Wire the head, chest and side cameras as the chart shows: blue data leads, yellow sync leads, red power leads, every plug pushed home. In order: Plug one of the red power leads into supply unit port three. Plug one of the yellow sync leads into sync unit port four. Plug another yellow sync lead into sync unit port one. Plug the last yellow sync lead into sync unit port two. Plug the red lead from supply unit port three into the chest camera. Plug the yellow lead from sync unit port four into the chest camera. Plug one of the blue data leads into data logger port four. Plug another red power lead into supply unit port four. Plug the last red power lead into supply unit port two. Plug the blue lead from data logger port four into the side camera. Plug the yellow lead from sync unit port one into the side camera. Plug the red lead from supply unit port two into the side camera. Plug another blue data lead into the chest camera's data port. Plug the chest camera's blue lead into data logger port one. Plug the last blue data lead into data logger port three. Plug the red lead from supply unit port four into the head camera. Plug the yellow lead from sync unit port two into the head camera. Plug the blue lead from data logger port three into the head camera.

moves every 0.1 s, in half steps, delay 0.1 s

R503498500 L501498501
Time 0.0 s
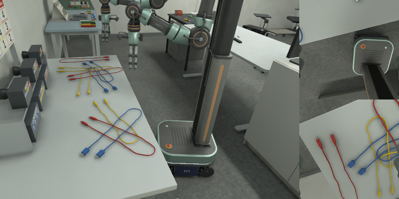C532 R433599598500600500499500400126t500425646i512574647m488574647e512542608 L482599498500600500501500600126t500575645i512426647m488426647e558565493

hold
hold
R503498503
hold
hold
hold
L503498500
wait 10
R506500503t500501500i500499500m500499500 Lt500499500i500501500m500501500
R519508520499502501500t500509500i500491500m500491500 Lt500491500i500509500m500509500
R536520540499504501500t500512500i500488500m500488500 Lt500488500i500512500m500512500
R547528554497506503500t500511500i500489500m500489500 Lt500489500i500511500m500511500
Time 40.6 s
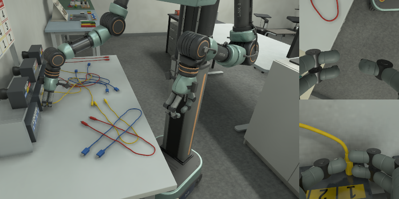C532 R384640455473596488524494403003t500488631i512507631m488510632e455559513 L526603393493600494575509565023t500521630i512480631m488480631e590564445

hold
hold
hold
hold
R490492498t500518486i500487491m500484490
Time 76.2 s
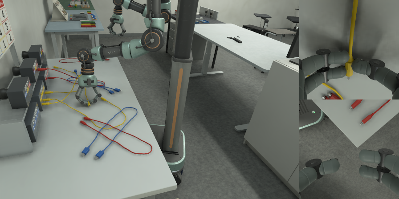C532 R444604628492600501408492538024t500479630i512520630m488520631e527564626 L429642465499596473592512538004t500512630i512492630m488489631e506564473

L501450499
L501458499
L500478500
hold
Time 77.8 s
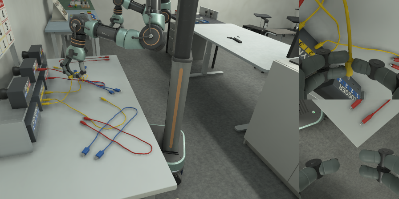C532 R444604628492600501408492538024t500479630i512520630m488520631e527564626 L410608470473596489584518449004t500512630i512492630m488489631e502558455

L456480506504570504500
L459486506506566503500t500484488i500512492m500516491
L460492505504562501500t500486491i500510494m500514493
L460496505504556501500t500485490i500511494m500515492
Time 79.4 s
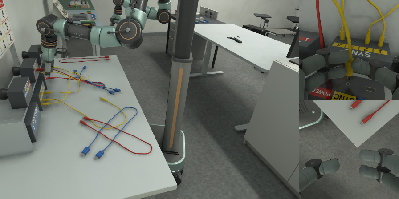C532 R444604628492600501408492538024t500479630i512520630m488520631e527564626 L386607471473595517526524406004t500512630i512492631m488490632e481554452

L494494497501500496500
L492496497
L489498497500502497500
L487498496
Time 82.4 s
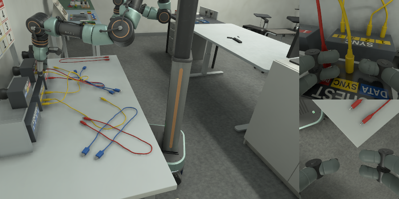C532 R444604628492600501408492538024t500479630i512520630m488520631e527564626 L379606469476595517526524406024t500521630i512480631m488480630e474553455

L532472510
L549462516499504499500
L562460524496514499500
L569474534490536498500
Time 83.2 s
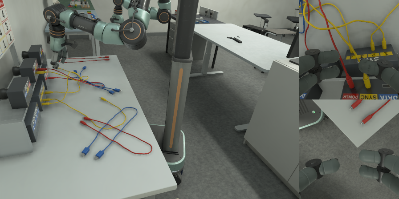C532 R444604628492600501408492538024t500479630i512520630m488520631e527564626 L400600479483598514485511402024t500521630i512480631m488480630e488556454

L543516530486552503500
L535510525489542503500
L525506517491530503500
L514502509496516501500
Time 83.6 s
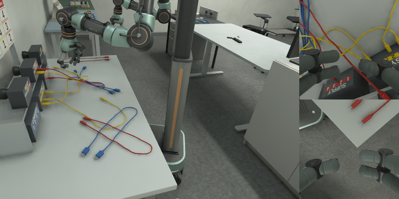C532 R444604628492600501408492538024t500479630i512520630m488520631e527564626 L408604485485598510452501412024t500521629i512480631m488480630e493560460

L506500503
hold
hold
hold
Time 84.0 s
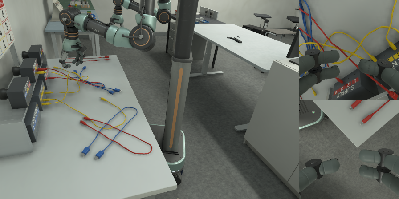C532 R444604628492600501408492538024t500479630i512520630m488520631e527564626 L409604486485598509448500414024t500521629i512480631m488480630e494560461

hold
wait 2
L500498500
hold
hold
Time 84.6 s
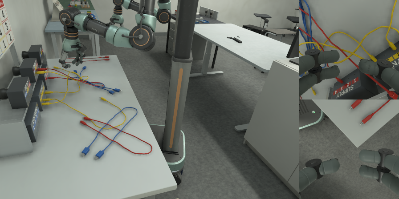C532 R444604628492600501408492538024t500479630i512520630m488520631e527564626 L409604485485598509448500414024t500521629i512480631m488480630e494560461

hold
B498501495
B493502481
B486504463
B482505450
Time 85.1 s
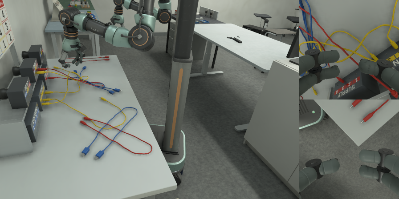C532 R448604630492600501409492541024t500479630i512520630m488520631e533564625 L408604489486598510446501416024t500521629i512480631m488480630e492560461

B480506445
B482506452
B487504467
hold
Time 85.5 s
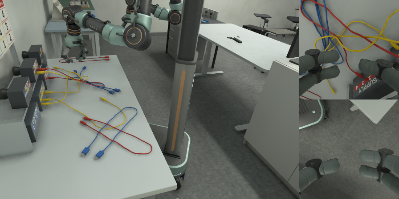C532 R469604636492600502416492554024t500479630i512520630m488520631e550564620 L409603502487598512434500425024t500521629i512480631m488480630e487560463

hold
hold
hold
hold
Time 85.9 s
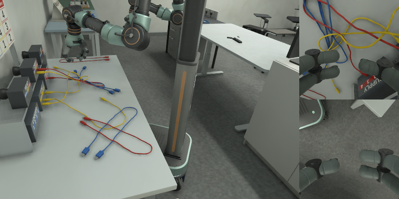C532 R469604637492600502417492555024t500479630i512520630m488520631e550564619 L408604503487598512433500426024t500521629i512480631m488480630e487560463

hold
hold
hold
hold
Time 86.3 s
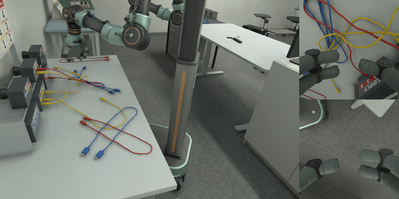C532 R470604636492600502417492555024t500479630i512520630m488520631e550564619 L408604503487598512433500426024t500521629i512480631m488480630e487560463

hold
L488510534503506500500
L473524567506514500500
L462540601507520499500
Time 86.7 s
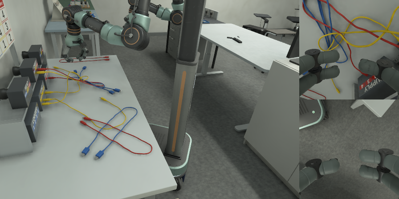C532 R469604636492600502417492555024t500479630i512520630m488520631e550564619 L406606508488598514431502428023t500521629i512480631m488480630e485563472

L456554618507522499500
L453560621509524497500
L454560608507522499500
L460558594507520499500
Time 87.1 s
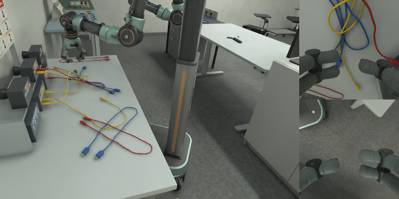C532 R469604637492600502417492555024t500479630i512520630m488520631e550564619 L395619534493597522419508441023t500521629i512480631m488480630e475564497

L468556582507518499500
L473548567506514500500
L476542559506512500500
L484530544504508499500
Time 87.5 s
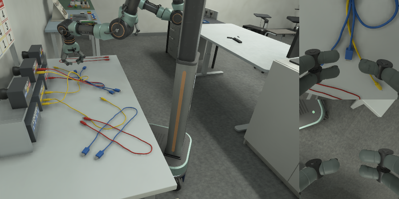C532 R469604637492600502417492555024t500479630i512520630m488520631e550564619 L389630550498596526413511452023t500521629i512480631m488480630e464559508

L490518530503506500500
L497508514
hold
hold
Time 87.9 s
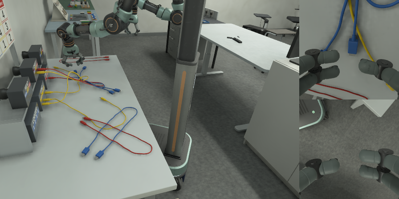C532 R469604637492600502417492555024t500479630i512520630m488520631e550564619 L388633554499596527412512454023t500521629i512480631m488480630e461556511

hold
hold
hold
L500498497
L500498497
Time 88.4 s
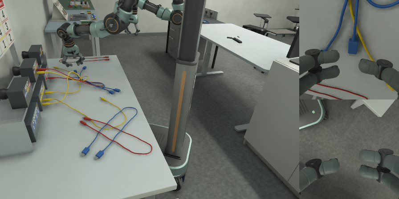C532 R469604637492600502417492555024t500479630i512520630m488520631e550564619 L388633554499596527412512454023t500521629i512480631m488480630e461556511

hold
L501498499
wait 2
L494512514500500503500i500501500m500501500
L488528528497500506500t500497498i500503499m500502499
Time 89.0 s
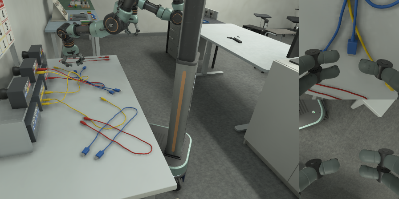C532 R470604637492600502417492555024t500479630i512520630m488520631e550564619 L387634555498596527412511454023t500521629i512480630m488481630e460556511

L487532532496502507500t500499500i500501500m500501500
L490528527498502507500
L493524518500500506500
L497520508
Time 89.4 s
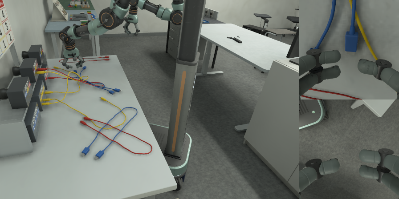C532 R469604637492600502417492555024t500479630i512520630m488520631e550564619 L384641561494596526411507455021t500520629i512481630m488481630e454551516

L500516503499500501500
L503514500
L504510496
L506506492
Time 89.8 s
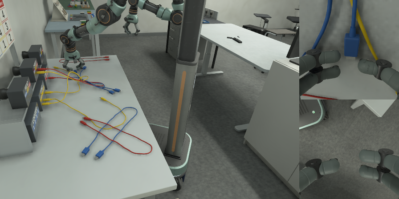C532 R469604637492600502417492555024t500479630i512520630m488520631e550564619 L384644561494597525411506455021t500520629i512481630m488481630e451548518

L509504489
L510500487
L510498485
L509498483
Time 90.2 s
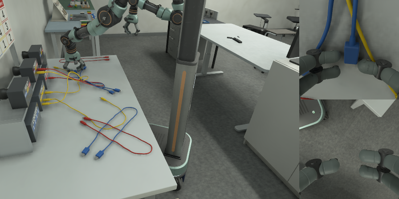C532 R470604637492600502417492555024t500479630i512520630m488520631e550564619 L386645559494597525411506455021t500520629i512481630m488481630e454551516

L510500482
L512500480
L512500480
L510500482
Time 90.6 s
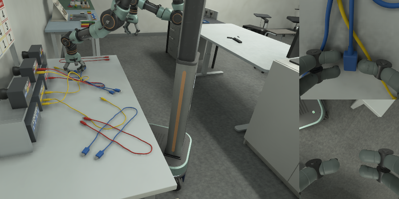C532 R469604637492600502417492555024t500479630i512520630m488520631e550564619 L387645555494597525411506455021t500520629i512481630m488481630e458554513

hold
hold
hold
L506500492t500497500i500504500m500504500
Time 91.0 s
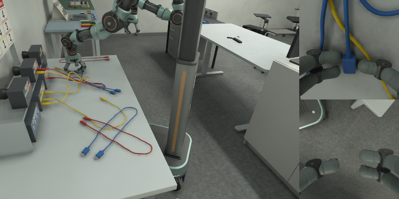C532 R469604637492600502417492555024t500479630i512520630m488520631e550564619 L388645554494597525411506455021t500520629i512481630m488481630e459555512

L509500486t500496500i500505500
Lt500496500m500505500
Lt500496500i500505500m500505500
Li500504500m500505500
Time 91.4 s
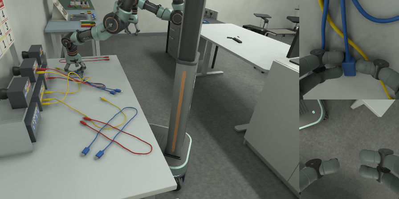C532 R470604637492600502417492555024t500479630i512520630m488520631e550564619 L389645552494597525411506455012t500516630i512487630m488486631e460556511

Lt500502500i500504501m500499500
Li500502501
Lt500493496i500505498m500506497
L501502499t500485492i500509495m500513494
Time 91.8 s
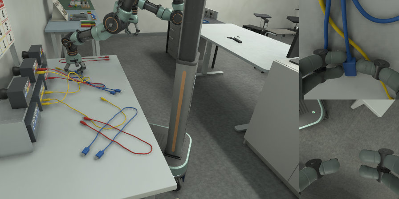C532 R470604637492600502417492555024t500479630i512520630m488520631e550564619 L389645553494597525411506455012t500517629i512489630m488486630e460556511

Lt500481488i500513491m500516491
L501500499t500482488i500513492m500516491
Lt500482488
hold
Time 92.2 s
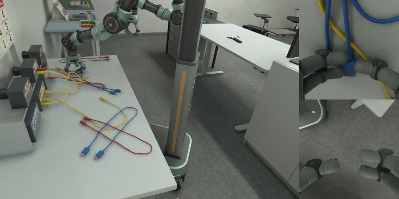C532 R469604637492600502417492555024t500479630i512520630m488520631e550564619 L389645552493597525411506455009t500515629i512491629m488487630e460556511

L503498500
L503484500t500482487
L503466500
L501448501
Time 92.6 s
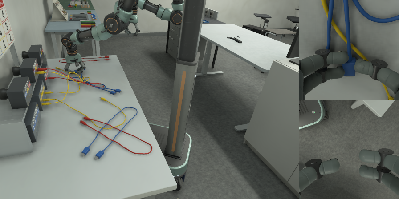C532 R469604637492600502417492555024t500479630i512520630m488520631e550564619 L389642553494597525411506455009t500515630i512491629m488487630e462557511

L503438500
L506432497500498500500
L513434490500494500500
L526446481501490499500
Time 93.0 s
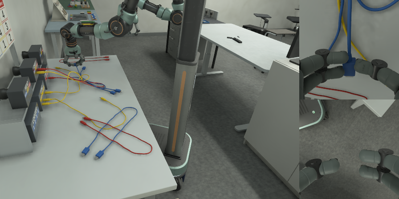C532 R470604637492600502417492555024t500479630i512520630m488520631e550564619 L391628552493597525412506452009t500515630i512491629m488487630e468560510

L537458472501486499500
L550468465501480499500
L559474460501476499500
L564474454501474499500
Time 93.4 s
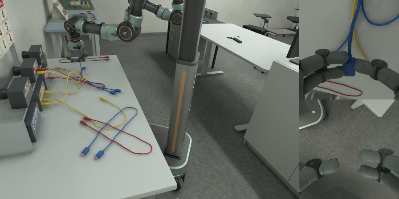C532 R469604637492600502417492555024t500479630i512520630m488520631e550564619 L399622545490596525419507441009t500515630i512491629m488487630e481565505

L567474452501474499500
L572476445501470499500
L569480436501466499500
L566484422501464499500
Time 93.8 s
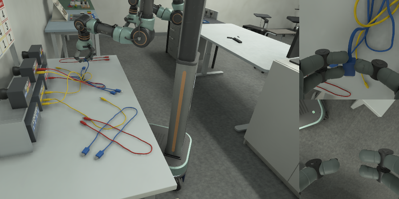C532 R470604637492600502417492555024t500479630i512520630m488520631e550564619 L415617532485596523437508423009t500515630i512491629m488487630e498567495

L559490412501466499500
L555494402500466500500
L548494403500468500500
L538498407500470500500
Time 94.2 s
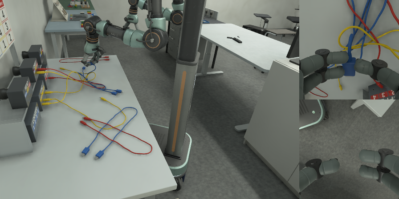C532 R469604637492600502417492555024t500479630i512520630m488520631e550564619 L425615515480596519454508411009t500515629i512491629m488487630e510563473

L528504411501472499500
L521506418501476499500
L517508420500478500500
L510510415500478500500
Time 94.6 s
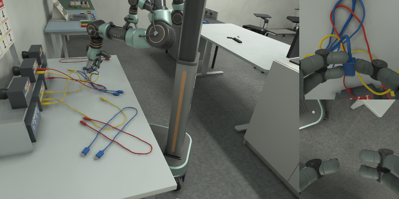C532 R469604636492600502417492555024t500479630i512520630m488520631e550564619 L429617497477596516471509405009t500515629i512491629m488487630e511551447

L503512411500478500500
L494516405500476500500
L485522401499476501500
L470526403499478501500
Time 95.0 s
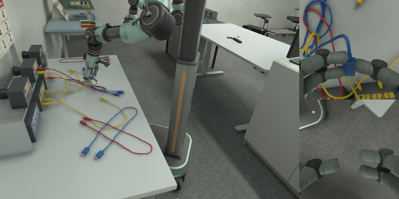C532 R469604636492600502417492555024t500479630i512520630m488520631e550564619 L428620477475596512488509401009t500515629i512491629m488487630e504534429

L462526406500480500500
L456524409500480500500
L450524412499482501500
L445524411499482501500
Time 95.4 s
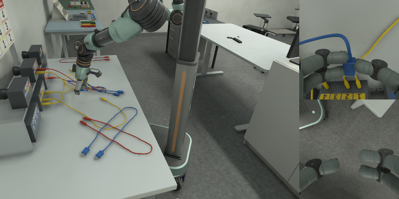C532 R469604636492600502417492555024t500479630i512520630m488520631e550564619 L417627455473596507504509400009t500515629i512491629m488487630e496529425

L445524414500484500500
L448526420500484500500
L452530430499486501500
L456530446499490501500
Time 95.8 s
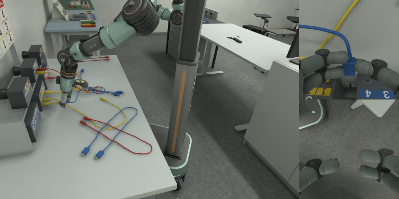C532 R469604636492600502417492555024t500479630i512520630m488520631e550564619 L405633439473596505515509402009t500515629i512491629m488487630e490535429

L460530461499494501500
L464526474
L468522484
L472518488
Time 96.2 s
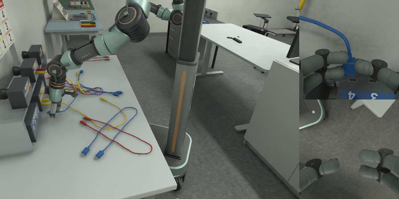C532 R469604636492600502417492555024t500479630i512520630m488520631e550564619 L397639434473596504516509402009t500515629i512491629m488487630e483542437

L477514494
L489506497
hold
hold
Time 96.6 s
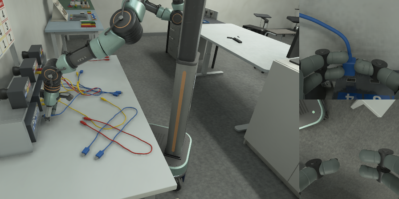C532 R469604636492600502417492555024t500479630i512520630m488520631e550564619 L395641433472596504516509402009t500515629i512491629m488487630e480545441

hold
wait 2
L501496501
hold
hold
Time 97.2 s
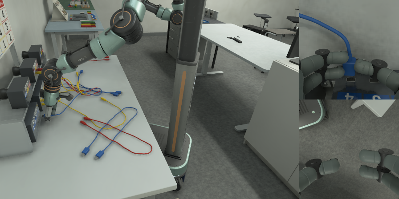C532 R469604636492600502417492555024t500479630i512520630m488520631e550564619 L395641433472596504516509402009t500515629i512491629m488487630e480545441

hold
L500496500499494501500
L499496501496490501500
L499498501494488503500
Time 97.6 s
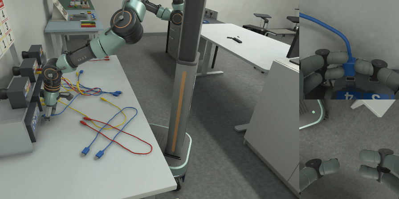C532 R469604636492600502417492555024t500479630i512520630m488520631e550564619 L395640433472596502520508402009t500515629i512491629m488487630e480545441

L500498500494490503500
L496500499
L490500498
L489500497500498500500
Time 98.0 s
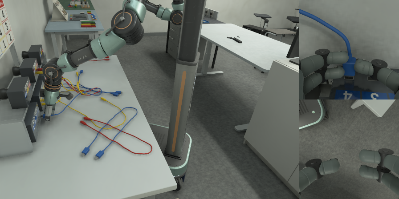C532 R469604636492600502417492555024t500479630i512520630m488520631e550564619 L393641433471596498524506403009t500515629i512491629m488487630e480546442

L490498496
L487496496
L485496496
L482496493
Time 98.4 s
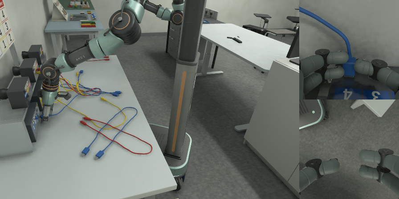C532 R470604637492600502417492555024t500479630i512520630m488520631e550564619 L392641432471596498525505403009t500515629i512491629m488487630e477546443

L480494491
L482494493
hold
hold
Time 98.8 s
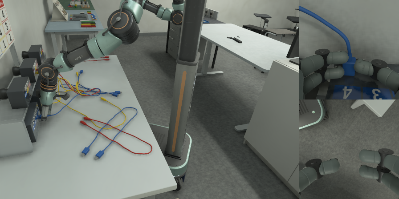C532 R470604637492600502417492555024t500479630i512520630m488520631e550564619 L391641432472596498525505403009t500514629i512491629m488487630e476546444

L494494497t500482488i500513493m500517491
L500496500t500487492i500507496m500512494
L503496500t500498498i500497500m500502498
Lt500506501i500490501m500494500
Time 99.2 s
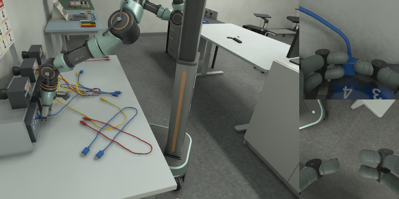C532 R469604636492600502417492555024t500479630i512520630m488520631e550564619 L391640432471596498525505403009t500515629i512491629m488487631e477546443

Lt500507501i500489501m500493500
Lt500507501i500489502m500493500
Lt500503499i500494501m500496500
Lt500501499i500498500m500499500
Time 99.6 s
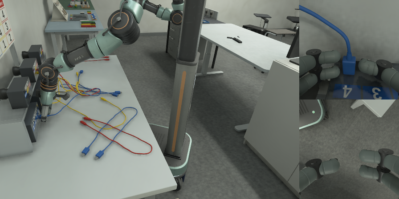C532 R469604636492600502417492555024t500479630i512520630m488520631e550564619 L391640432471596498525505403025t500522630i512479631m488479630e477546443

L508488503i500501500
L517474506m500501500
L528464509500504500500
L535456513500508500500t500499500
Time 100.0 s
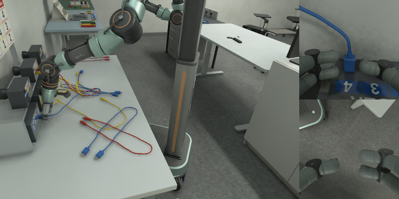C532 R469604636492600502417492555024t500479630i512520630m488520631e550564619 L395635433471596498523505403025t500522629i512480631m488480630e481543439

L536452526500528497500
L530454540499552496500
L527454554497570494500
L527452565497578494500
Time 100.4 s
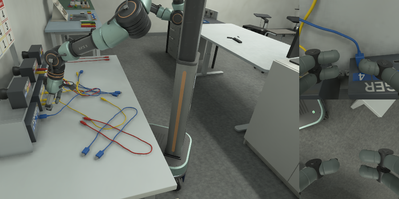C532 R469604636492600502417492555024t500479630i512520630m488520631e550564619 L401626442475597507485503401024t500521629i512480631m488480630e486534430

L531446581496582493500
L537442593493582493500
L541442602490576493500
L545442612489570494500
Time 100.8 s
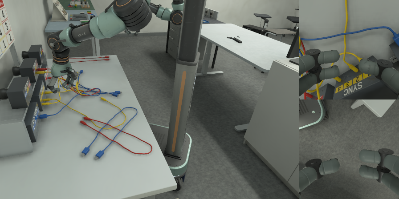C532 R469604636492600502417492555024t500479630i512520630m488520631e550564619 L408616459484598512439500421024t500521629i512480631m488480630e486528426

L545448615490564496500
L546456611489556497500
L544466605489550497500
L538472600489544500500
